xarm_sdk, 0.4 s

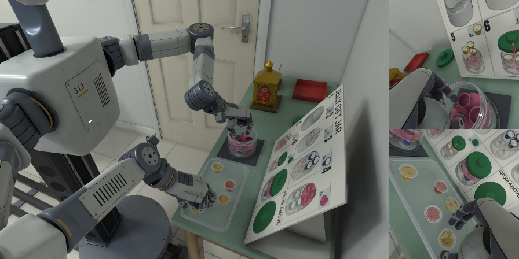R 445 -146 48, 2 1 -100, 95 30 2, 43, tips 15 18 124, 23 76 125, 6 76 125, -10 40 66, -22 39 59. L 551 133 78, 16 6 -99, -85 -50 -17, 13, tips 15 -27 124, 15 -67 126, 6 -44 71, -10 -40 63, -22 -40 57. Base. Camera 567 -510 602, -22 76 -61, 97 22 -8
right.set_servo_cartesian([444.6, -145.9, 48.0, 178.8, -0.1, 107.5])
right.set_gripper_position(384)
right.move_thumb(15.0, 17.5, 124.4)
right.move_index(23.4, 76.0, 125.2)
right.move_middle(6.4, 75.9, 125.1)
right.move_ring(-9.8, 40.1, 66.4)
right.move_little(-21.6, 39.5, 59.2)
left.set_servo_cartesian([550.9, 132.8, 77.6, -170.4, -1.5, -59.4])
left.set_gripper_position(116)
left.move_thumb(15.3, -27.2, 123.8)
left.move_index(15.1, -66.7, 125.6)
left.move_middle(6.3, -43.8, 71.3)
left.move_ring(-9.7, -40.3, 63.1)
left.move_little(-21.7, -40.2, 56.5)
base.move(0.0, 0.0, 0.0)

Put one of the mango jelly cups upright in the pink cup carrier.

right.set_gripper_position(381)
right.move_thumb(15.1, 17.4, 124.4)
right.move_index(23.3, 75.3, 125.2)
right.move_middle(6.5, 75.7, 125.1)
right.move_ring(-9.9, 40.9, 65.8)
right.move_little(-21.5, 39.5, 59.1)
left.set_servo_cartesian([551.0, 132.8, 83.7, -170.4, -1.5, -59.4])
left.set_gripper_position(110)
left.move_thumb(15.1, -27.3, 123.8)
left.move_index(15.0, -66.2, 125.6)
left.move_middle(6.3, -43.5, 74.5)
left.move_ring(-9.7, -40.5, 66.2)
left.move_little(-20.8, -39.3, 59.7)
